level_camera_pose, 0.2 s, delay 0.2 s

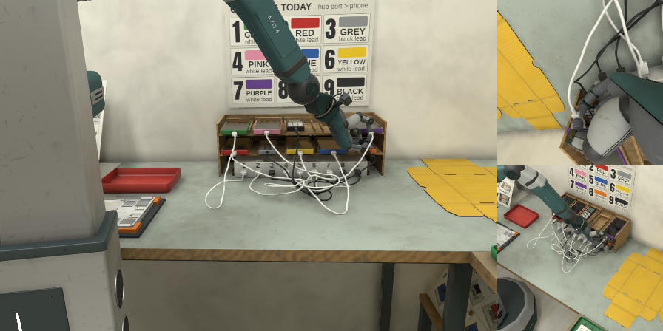R 312 230 1036, 93 5 36, -9 99 8, 0, tips 19 36 106, 21 55 108, 6 45 63. Base. Camera 1178, -1 29 96, 100 3 0
R578558509593505536491599508000t500500500i500500500m500500500 B500500500

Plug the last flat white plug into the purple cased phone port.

R578558510t501508496i500491495
